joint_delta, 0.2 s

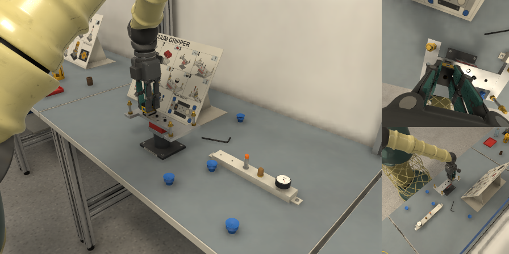R joints 133 14 33 109 -50 -45 71, 689 -57 141, 0 0 -100, -28 -96 0, 25. Torso joints 643. Camera -62 -647 576, 76 44 -48, 50 -87 -1

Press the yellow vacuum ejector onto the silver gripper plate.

R500501499499500500499475
